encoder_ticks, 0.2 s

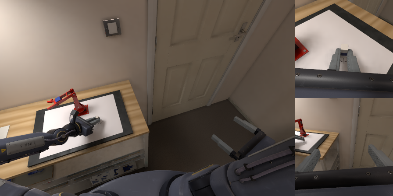R joints 77 -3 -22 140 57 93 13, 230 -336 274, 90 39 -19, 41 -91 9, 110. L joints 57 52 39 119 131 11 -35, 494 196 54, 63 -53 -57, -65 -76 0, 14. Torso joints 530. Base. Camera 47 -13 739, 62 -11 -77, -17 -98 0
2925,2019,1802,3636,2701,3107,2200,110,2698,2643,2492,3405,3540,2172,1651,14,530,0,0,2048

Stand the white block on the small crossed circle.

2925,2019,1802,3636,2701,3107,2200,110,2695,2640,2489,3407,3542,2175,1651,10,530,0,0,2048
